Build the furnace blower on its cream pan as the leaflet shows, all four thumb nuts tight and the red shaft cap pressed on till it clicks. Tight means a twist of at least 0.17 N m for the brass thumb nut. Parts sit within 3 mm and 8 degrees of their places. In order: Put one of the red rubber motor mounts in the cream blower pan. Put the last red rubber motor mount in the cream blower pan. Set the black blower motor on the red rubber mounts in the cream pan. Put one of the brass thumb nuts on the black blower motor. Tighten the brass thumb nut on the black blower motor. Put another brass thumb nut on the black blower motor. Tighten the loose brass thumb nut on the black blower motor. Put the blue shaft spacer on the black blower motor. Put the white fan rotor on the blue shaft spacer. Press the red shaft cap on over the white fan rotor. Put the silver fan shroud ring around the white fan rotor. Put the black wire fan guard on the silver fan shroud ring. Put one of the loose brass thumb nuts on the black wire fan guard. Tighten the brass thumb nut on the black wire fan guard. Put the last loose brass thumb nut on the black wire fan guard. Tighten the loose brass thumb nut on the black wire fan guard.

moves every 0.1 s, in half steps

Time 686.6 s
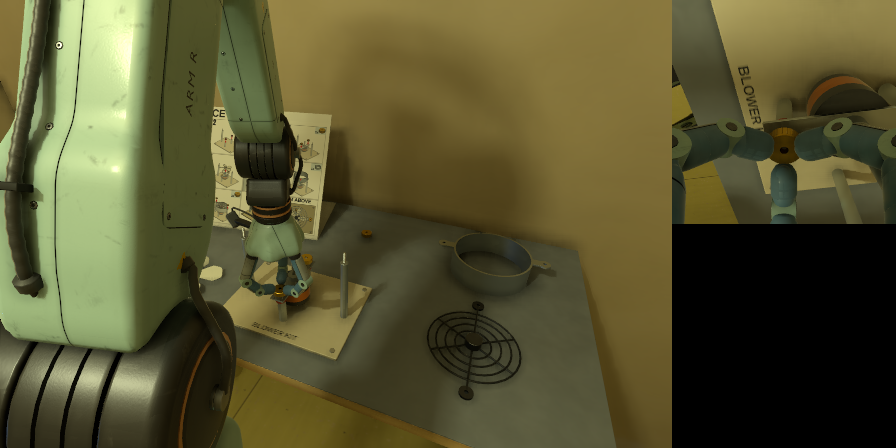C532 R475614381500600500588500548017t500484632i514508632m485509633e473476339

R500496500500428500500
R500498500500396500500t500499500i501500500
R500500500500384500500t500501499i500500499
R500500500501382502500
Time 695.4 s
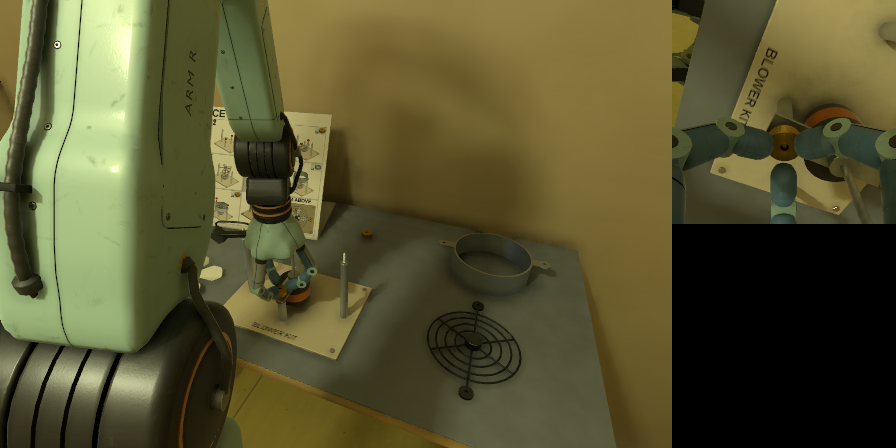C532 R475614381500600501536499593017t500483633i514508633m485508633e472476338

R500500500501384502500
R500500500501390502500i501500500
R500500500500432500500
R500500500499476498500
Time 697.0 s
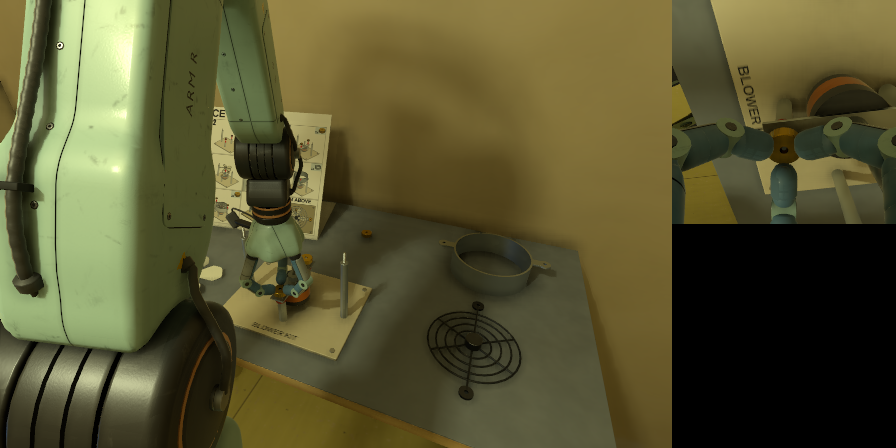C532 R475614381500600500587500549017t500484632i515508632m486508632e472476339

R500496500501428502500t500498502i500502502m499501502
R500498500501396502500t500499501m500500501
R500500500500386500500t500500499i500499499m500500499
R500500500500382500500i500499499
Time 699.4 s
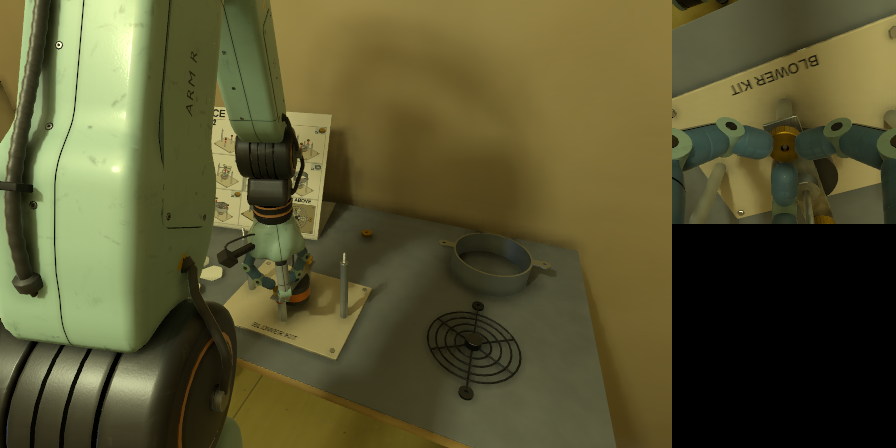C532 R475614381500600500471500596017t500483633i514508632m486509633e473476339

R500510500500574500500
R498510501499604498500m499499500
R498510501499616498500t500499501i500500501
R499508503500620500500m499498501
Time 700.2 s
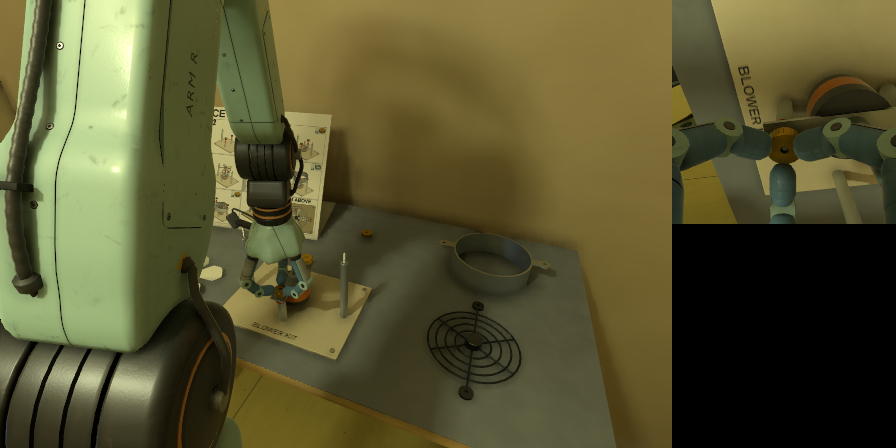C532 R475615381500600500587500548018t500482632i514508632m485508633e473476339

R501496502500428500500m500501500
R500498500500398500500
R499498498500384500500t500501500i500500499
R500500500501380502500i499500499
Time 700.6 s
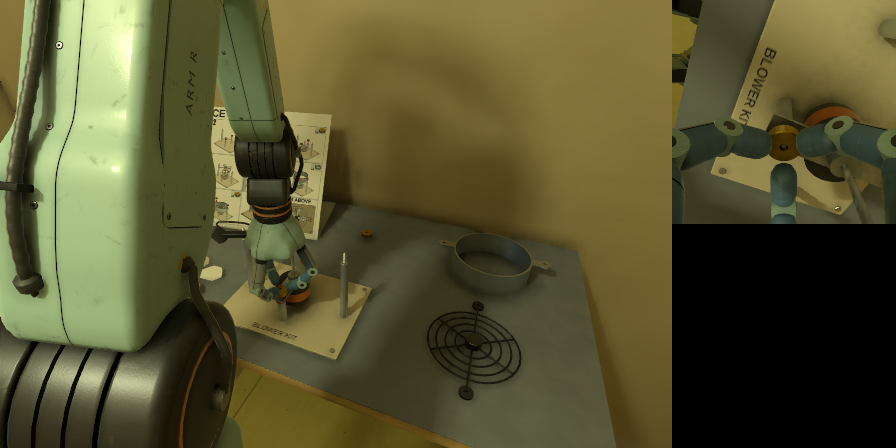C532 R475614381500600500537500593019t500482633i516509634m485509633e473476339

R500500500501382502500
R500500500500390500500
R500500500500432500500
R500500500500476500500
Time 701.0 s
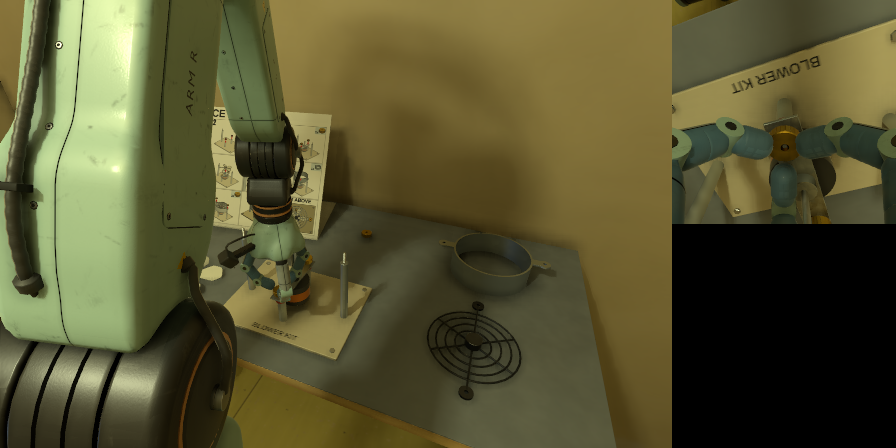C532 R475614381500600500465500594018t500483633i515509633m485509633e473476339

R500500500
hold
R500502500500504500500
R500506500500522500500
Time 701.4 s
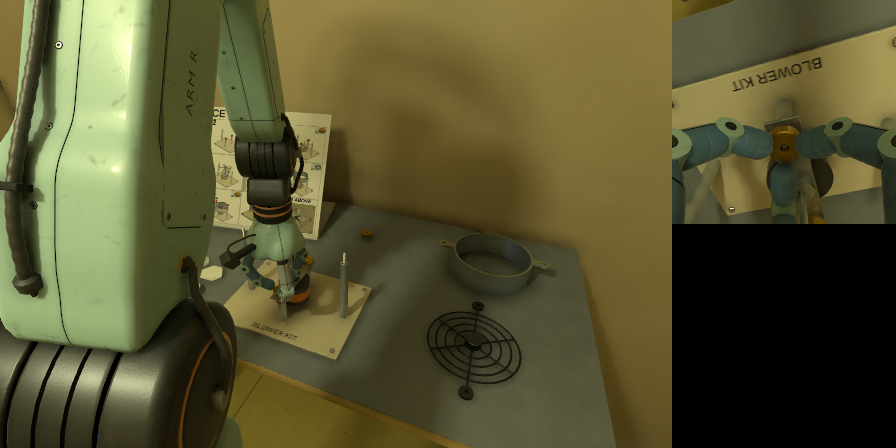C532 R475614381500600500463500593018t500483633i515509633m485509633e473476339

R500512500500546500500
R500510500500578500500
R500508500499604498500
R502506499497618499500m501500500
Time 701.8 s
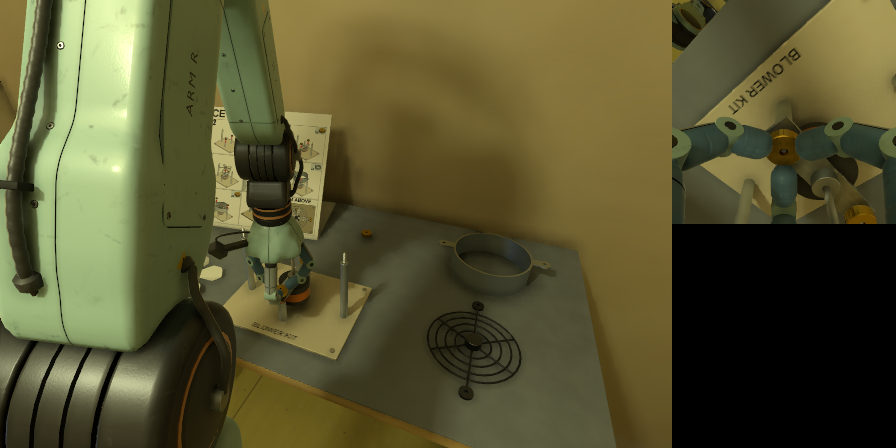C532 R475615381500600501517499599019t500483633i515508631m485509633e473476339

R502506499500620500500t500500499
R502506499500622500500
R502506499500610500500
R502500499498550501500i499501503
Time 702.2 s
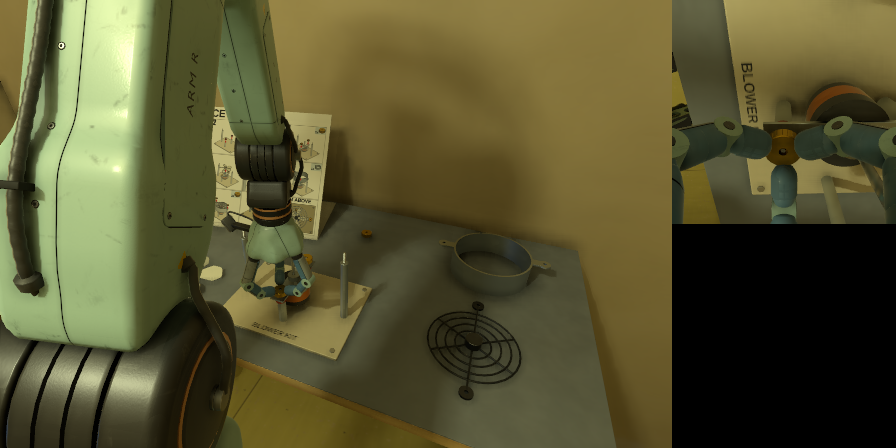C532 R475615381500600501586499551019t500482633i515508631m485509633e473476339

R499494498498480501500m501499499
R500494500500426500500t500501500i499502503
R500496500500396500500i500501500
R500500500500384500500i500500498
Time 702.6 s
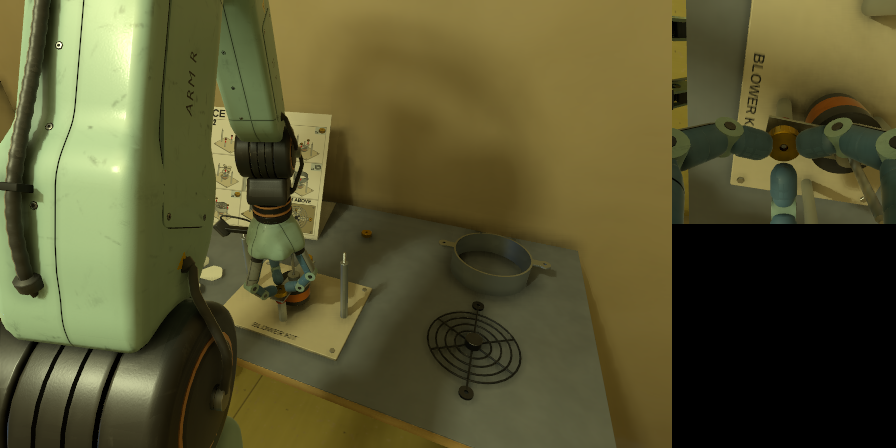C532 R475614381500600500556500583018t500483632i514509634m486508632e473476339

R500500500501382502500i500499498
R500500500501382502500
R500502500500392500500m500500501
R500508500500452500500
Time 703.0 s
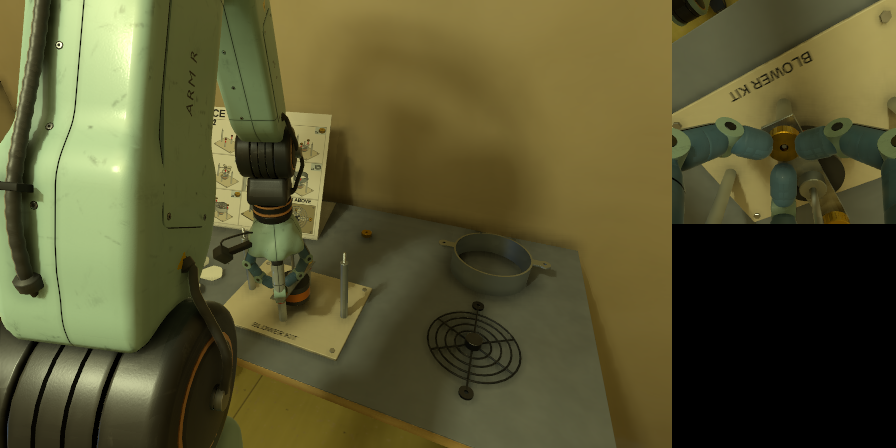C532 R475614381500600500474500597017t500483632i514508632m486508632e473476339

R500512500500520500500
R500510500500574500500
R500508500499606498500m499500501
R500508500499618498500
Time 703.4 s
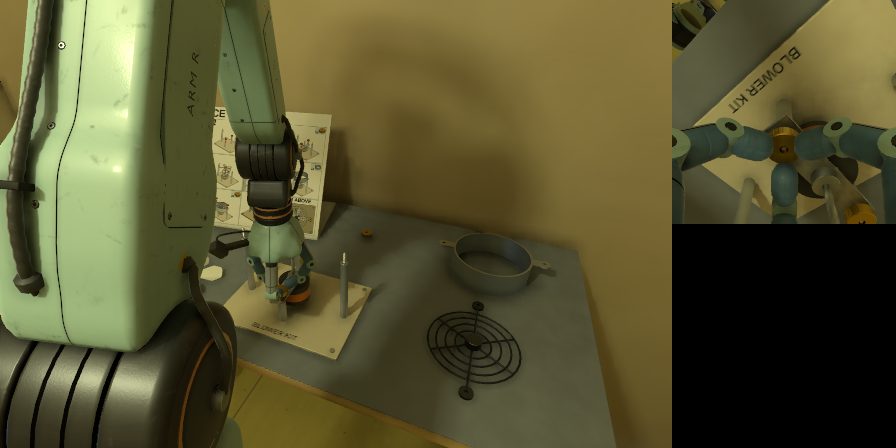C532 R475615381500600500517500599017t500483632i515508632m486508632e473476339

R500508500500620500500i500501502
R500508500500622500500t500499502m498501502
R500506500500610500500i501502502
R500502500500550500500
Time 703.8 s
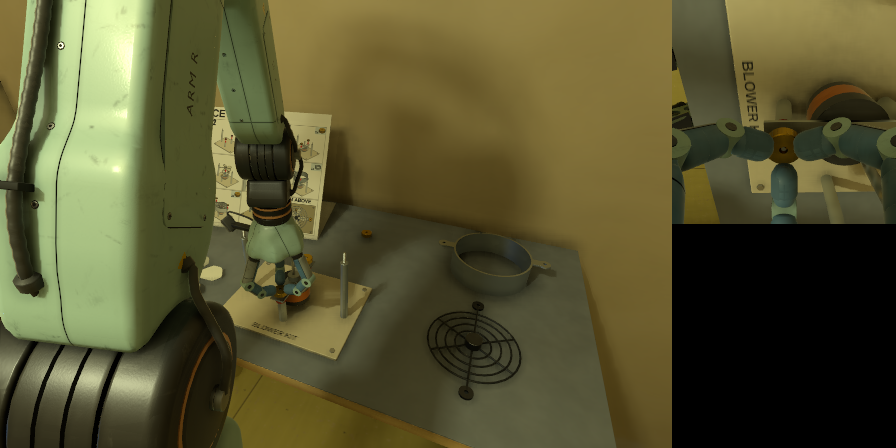C532 R475615381500600501586499552016t500484632i514508632m486508632e473476339

R500496500500482500500i501502502m498501502
R500496500500428500500t500498502
R500498500500398500500i501500501
R500500500500386500500t500500499i500499499m501499499
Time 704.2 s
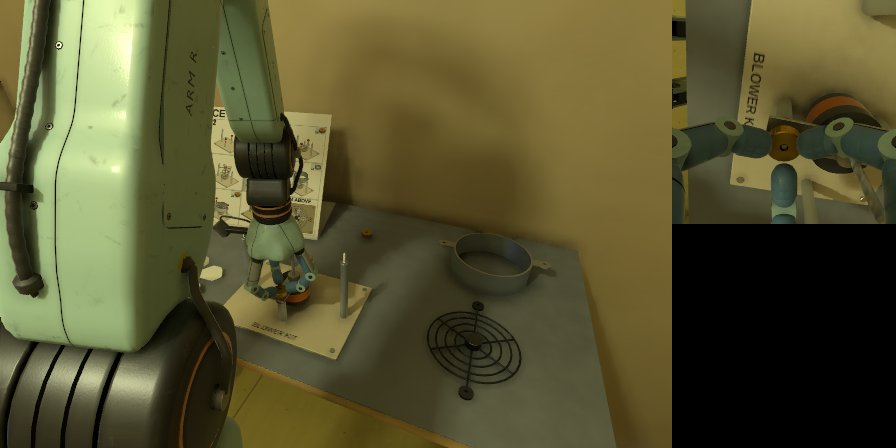C532 R475614381500600501557499582020t500482634i515509633m484509633e473476339

R500500500501382502500i500499499
R500500500499382503500
R500500500500392500500
R500506500500452500500
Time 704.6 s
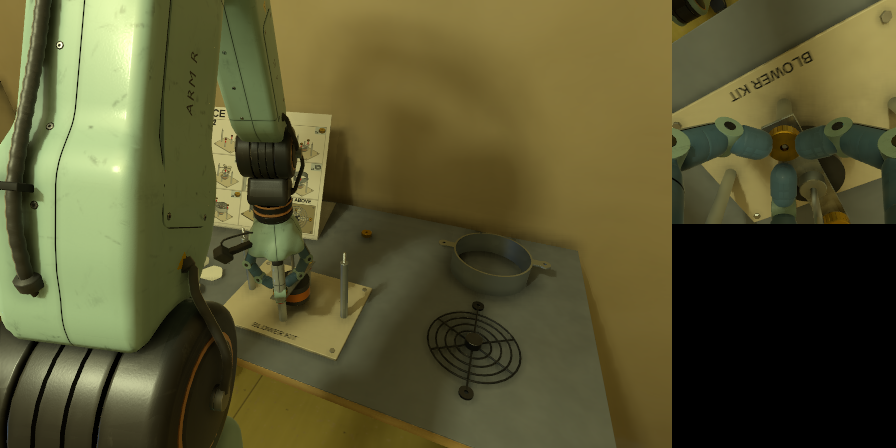C532 R475614381500600500474500597018t500483632i515508633m485508633e473476339

R500512500500520500500
R500510500499574498500
R500508500499606498500
R500508500500618500500t500501500m500501502
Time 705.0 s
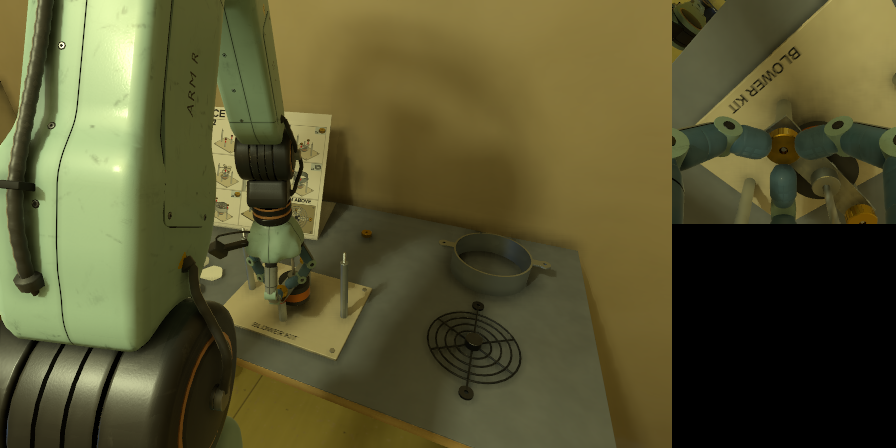C532 R475615381500600500518499598019t500482633i515508631m485508631e473476340

R500508500500618500500i499501502
R500506500498620501500
R500506500498608501500
R500500500500550500500i499502502m500501502
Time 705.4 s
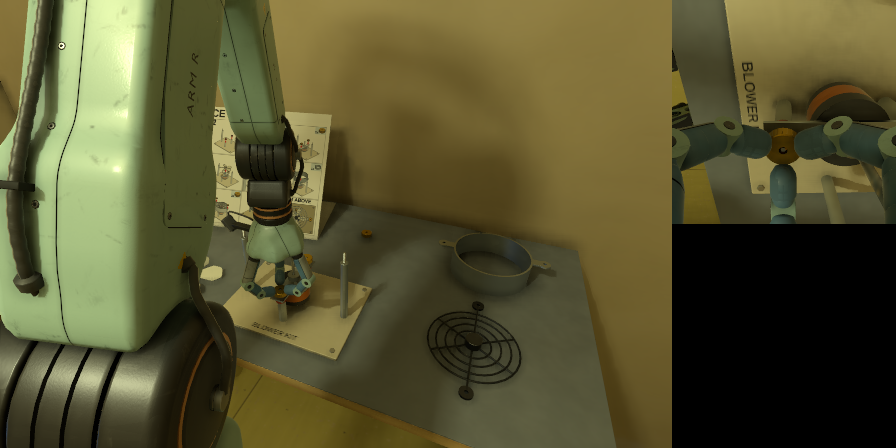C532 R475615381500600500586500551018t500482633i515508632m485508632e473476340

R500496500500480500500t500502499
R500496500500428500500m500501502
R500496500500396500500m501500500
R500498500500386500500i500499499m500499499
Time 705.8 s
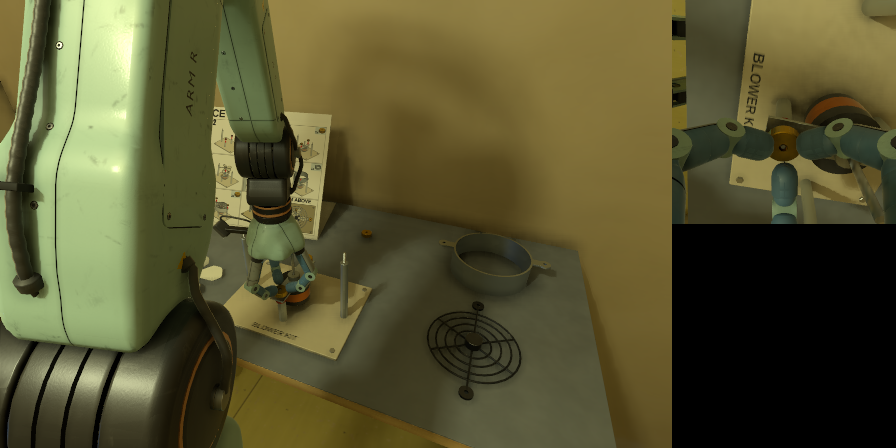C532 R475614381500600500556500583018t500484632i514510634m485509634e472476339

R500500500501384502500t500499500
R500500500501382502500
R500500500500390500500
R500500500500430500500
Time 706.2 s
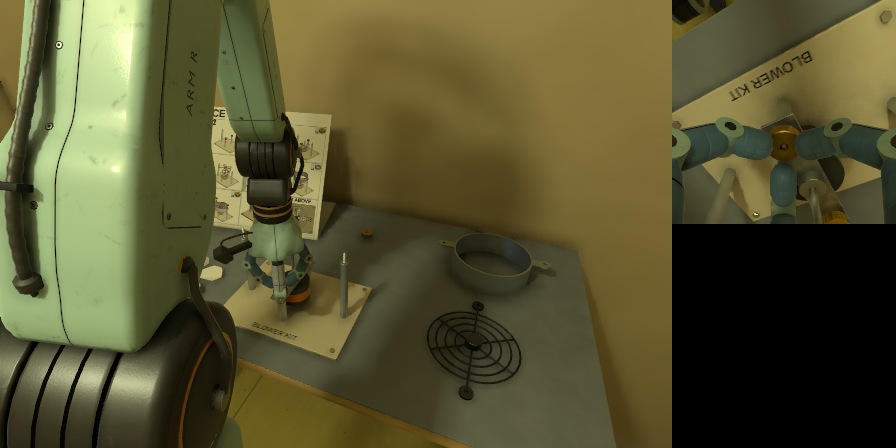C532 R475614381500600501473499596018t500483632i514509633m485508633e473476339

hold
hold
R500500500500500500500
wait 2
R500508500500522500500
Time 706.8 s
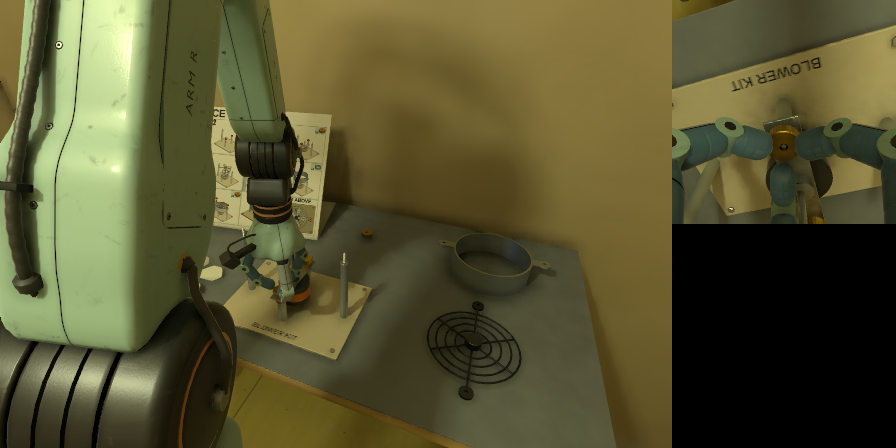C532 R475614381500600500463499593018t500483632i514509633m485508633e473476339

R500514500500548500500
R500510500499578498500
R500508500499604498500
R500508500500618500500t500499502i501501502m501500500
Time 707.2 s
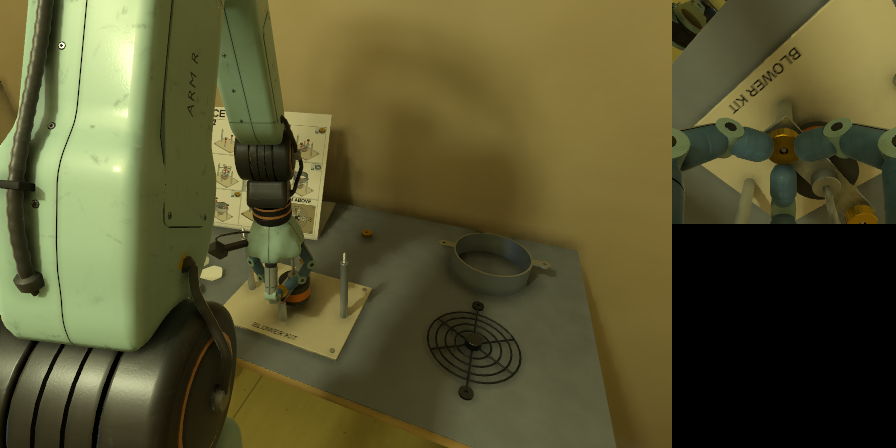C532 R475615381500600500517500598017t500484631i514508631m485508633e473476340

R500508500500620500500
R500508500500618500500t500499503i501501503
R500506500500606500500
R500500500500548500500t500498503
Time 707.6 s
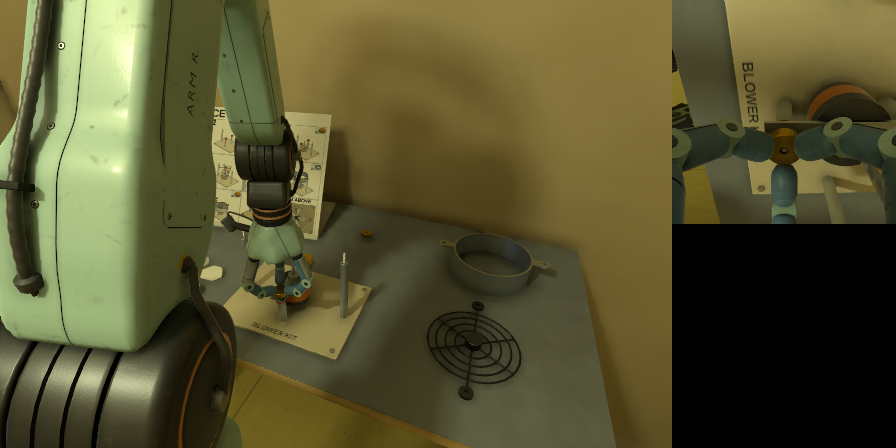C532 R475615381500600501586500551017t500484631i515508631m485509633e473476339

R500496500500480500500t500497503i501502503
R500496500500428500500i501502503
R500498500500396500500t500498502
R501500502500384500500t500500499i501500500
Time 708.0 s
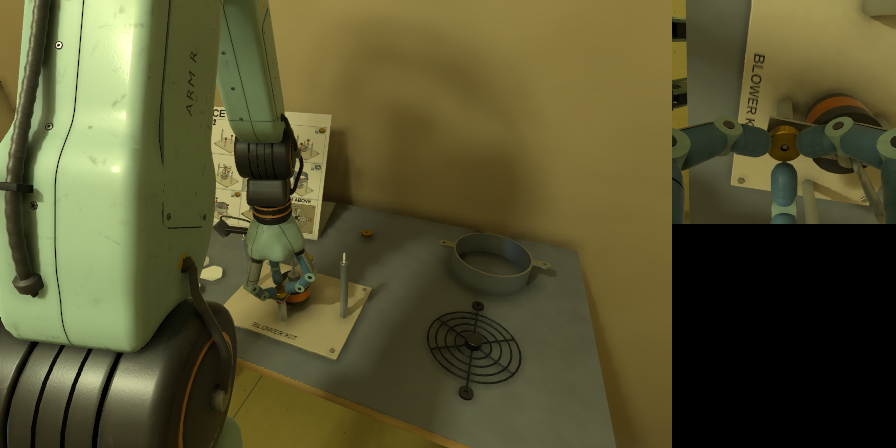C532 R475614381500600501557500582019t500482634i515509635m486508633e473476339

R501500502500382500500t500501498i499499498
R500500500500382500500
R500500500500392500500
R500506500500452500500
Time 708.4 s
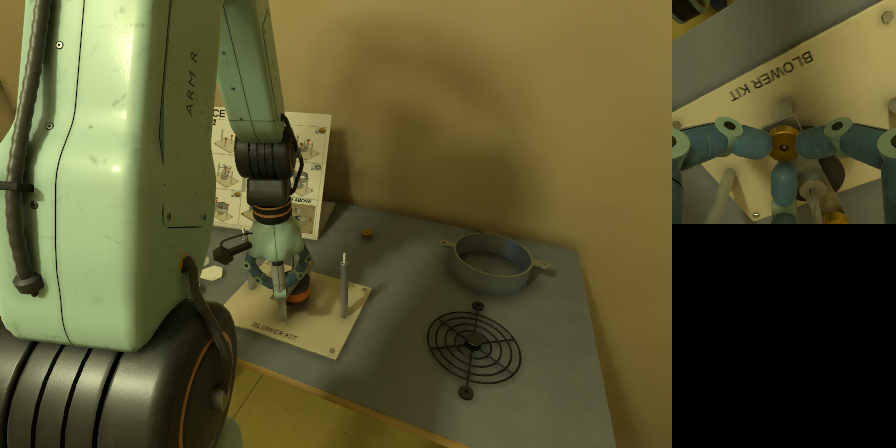C532 R475614381500600500473500596018t500483632i515509633m486508633e473476339

R500512500500522500500
R500510500500574500500
R500508500500606500500t500501501
R500506500498618501500i500502502
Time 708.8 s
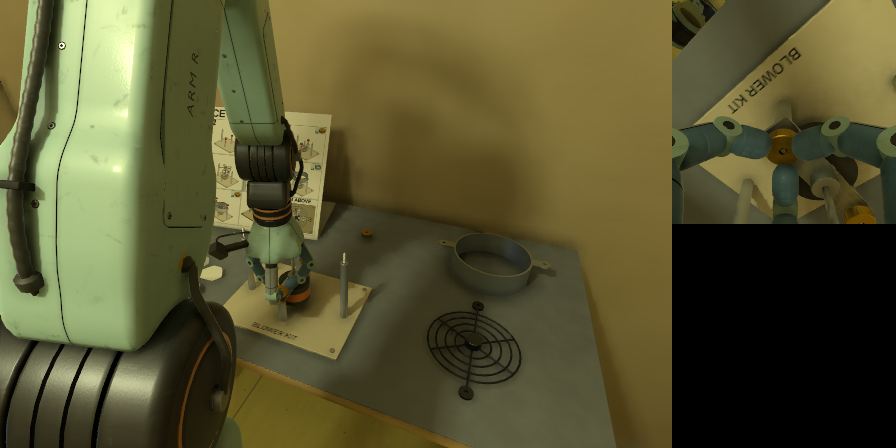C532 R475615381500600501516499599018t500482633i514506630m486510633e473476340

R502506499498622501500i501504503
R502506499499622498500
R500506500499610498500i500505504
R500500500500550500500i500506504m500497499
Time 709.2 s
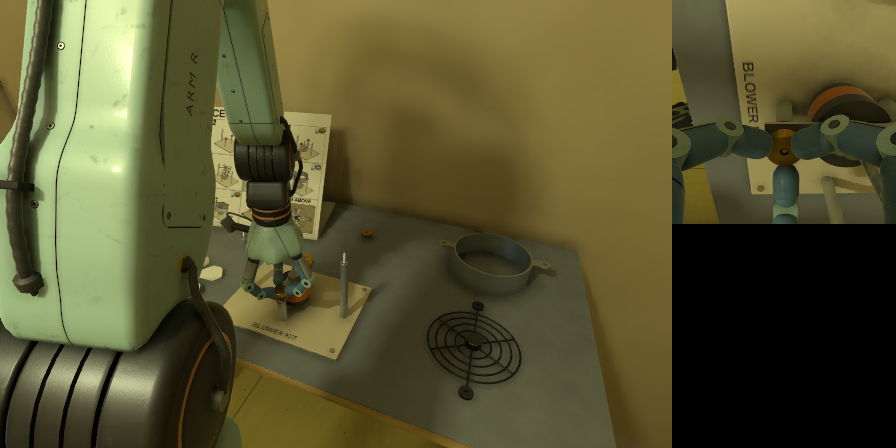C532 R475615381500600501586499552018t500483633i515505630m485510633e473476340

R502494499500482500500i500507504
R502494499500428500500i501506504
R501498502500398500500
R501500502500386500500m500501500
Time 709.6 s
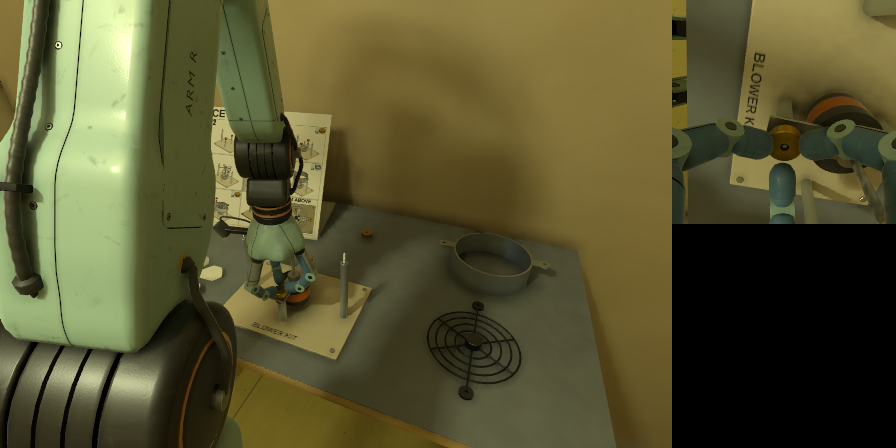C532 R475614381500600501556499583019t500483633i515512635m485507632e473476339

R500500500498384501500i500498499
R500500500499380503500i500497498
R500500500501390502500i500497498
R500500500500432500500
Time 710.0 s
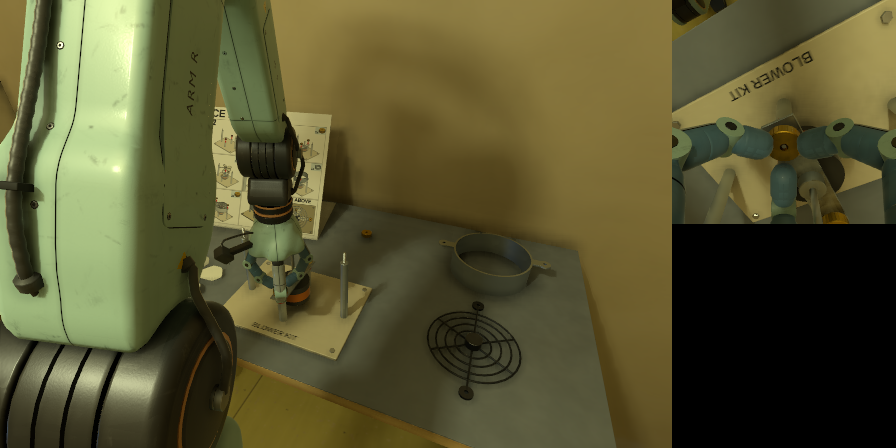C532 R475614381499600500473500596018t500483633i515509633m485508632e473476339

R499500498500476500500i500499499
hold
R500500500
Rt500494500i505503500m495503500
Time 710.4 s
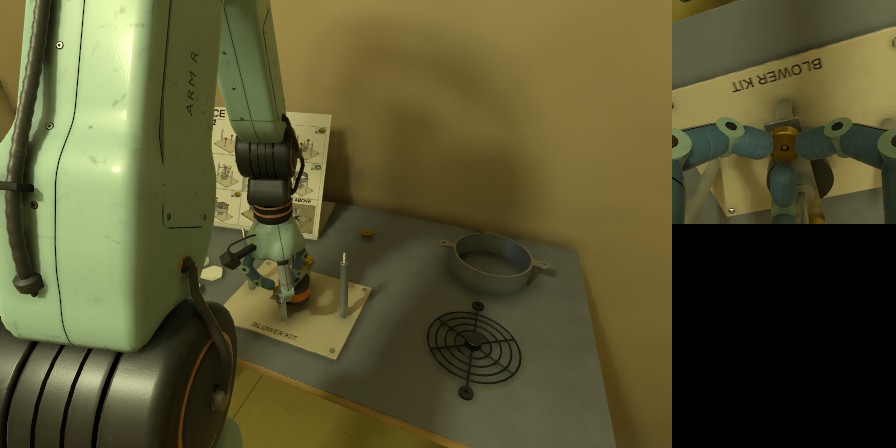C532 R475614381500600500463500593018t500483633i515509632m485508632e473476339

Rt500491499i508505500m492505500
Ri507504500
Rt500496500
R500502500500502500500
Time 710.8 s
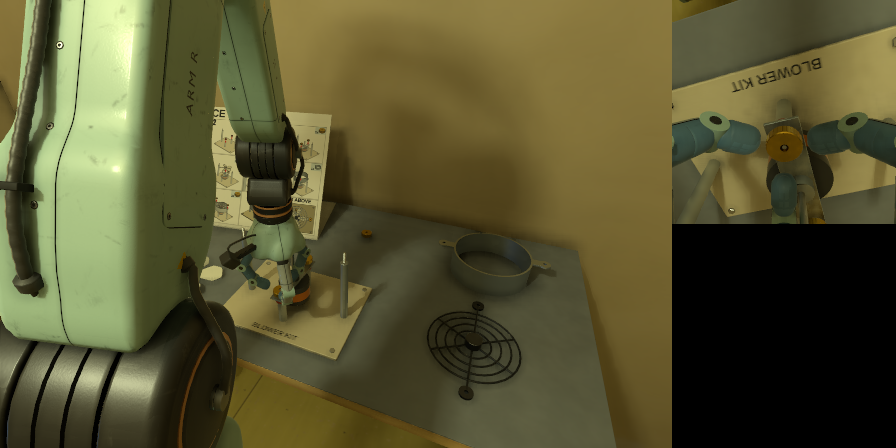C532 R475614381500600500463500593035t500474632i522513633m478513632e473476339

R500508500499508498500
R500512500499514498500
R500514500500518500500
R500514500500516500500
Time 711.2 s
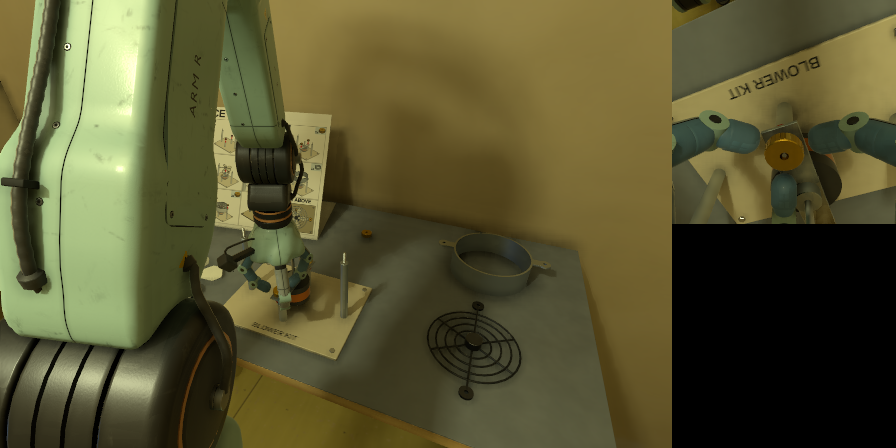C532 R475617381500600500473500596036t500474633i522513633m477513632e473477341

R500510500500510500500
hold
hold
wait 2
Rt500511500i491494500m510494500
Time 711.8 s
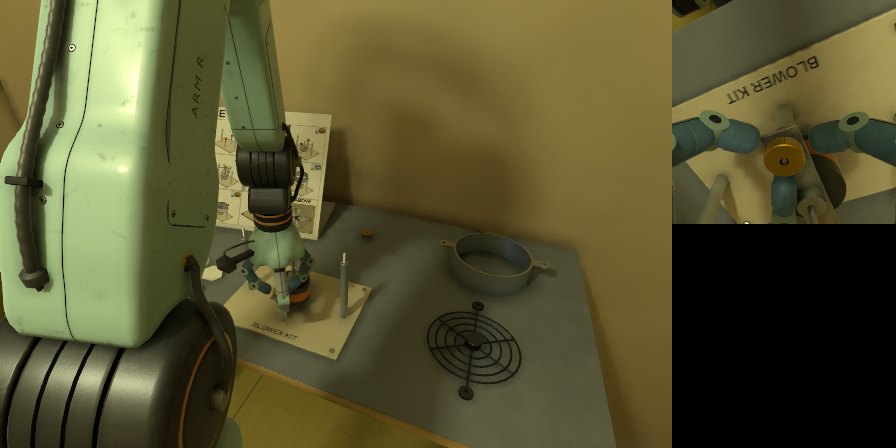C532 R475618381500600500476500597036t500474633i522513633m477513632e473478342

Rt500506498i494496497m506496497
Rt500504500i497498500m503498500
Rt500498500m504498500
R500500500500502500500t500505497i491495495m508495496
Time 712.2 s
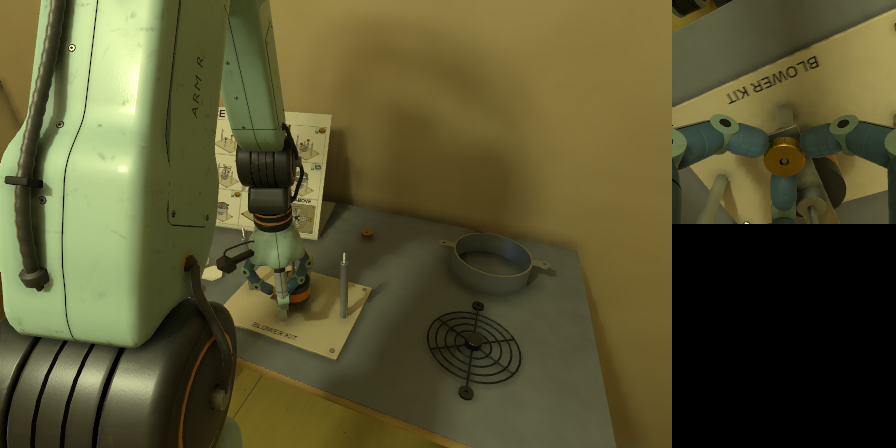C532 R475618381500600500476500597024t500480633i518510632m484509632e473478342

R500500500500504500500t500512491i482490486m518490487
R500500500500520500500t500514491i481489485m518490485
R500498500500538500500t500511493i484491488m516492488
R500498500500546500500t500511493i483491488m516491488
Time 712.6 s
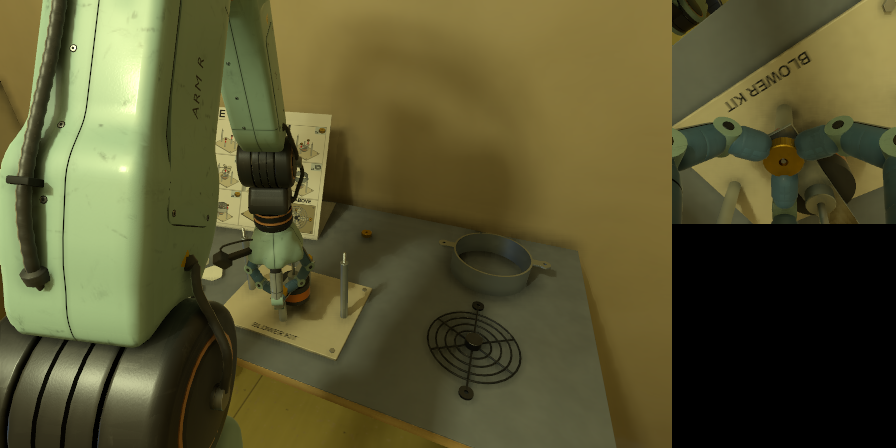C532 R475618381500600500496500600018t500482631i516507631m486509631e473478342

R500498500500548500500t500510494i484492489m515491489
R500498500499548498500i484494489m513490489
R500498500499548498500i482494489m513489489
R500498500500548500500t500512492i480494487m514487487
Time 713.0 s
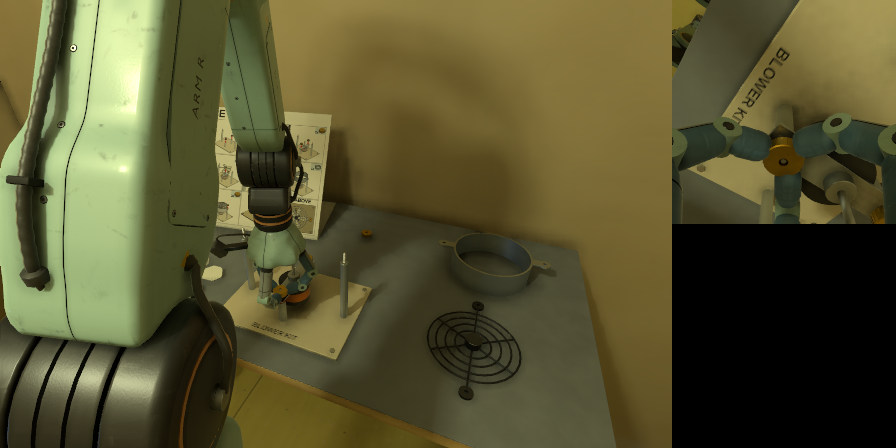C532 R475618381500600500532500595018t500482631i516506631m487510631e473478342

R500498500500548500500t500513491i479494485m516486485
R500498500500548500500i478494484m516485484
R500498500500546500500i478494485m516485485
R500498500500536500500m515485485
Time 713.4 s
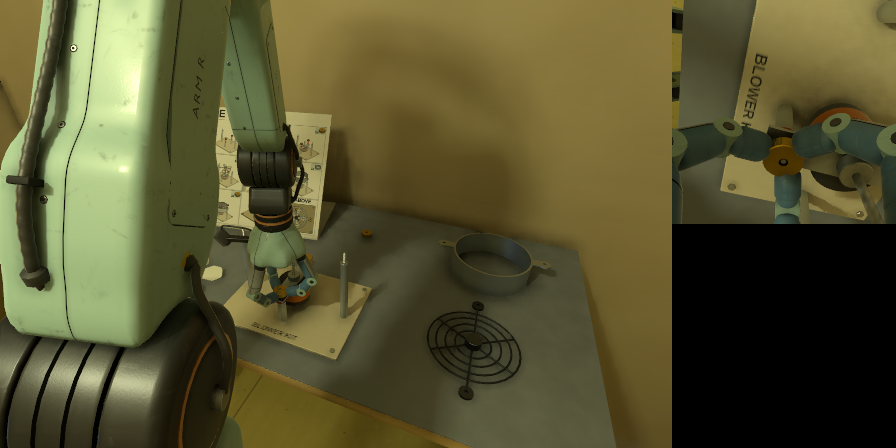C532 R475618381500600499562500578018t500482631i516505631m487510630e473478342

R500498500500524500500
R500498500502518499500i479496486m514485486
R500498500502516499500
R500498500500516500500
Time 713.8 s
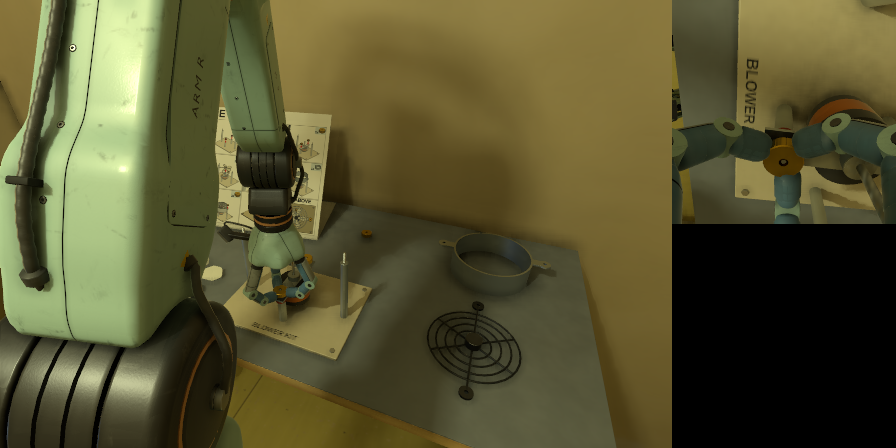C532 R475618381500600500572500569018t500483631i516506631m487510630e473478342

R500500500500496500500
hold
Rt500512492i478496486m514484486
hold
hold
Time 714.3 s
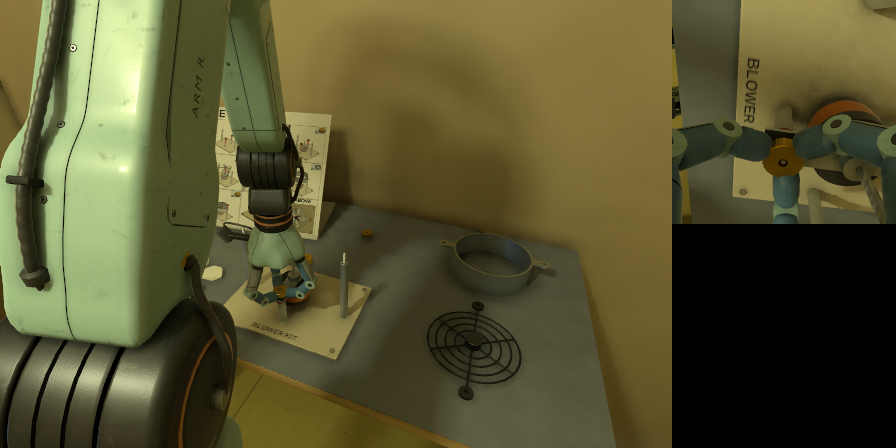C532 R475618381500600500569500572018t500483631i515507631m487509631e473478342

R500500500500520500500
R500500500500534500500
R500500500500524500500
Ri479497486m514483486
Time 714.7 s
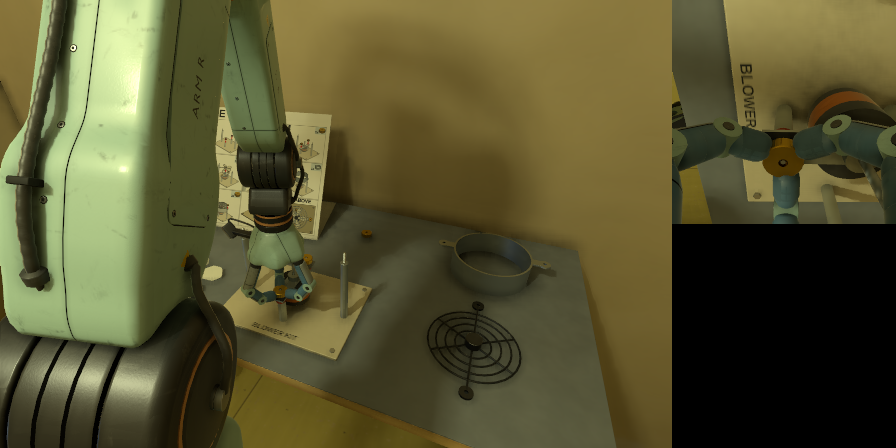C532 R475618381500600500580500560018t500482631i515507631m487509631e473478342

hold
hold
Rt500506497i489497494m508492494
Rt500501500i500499500m501500500
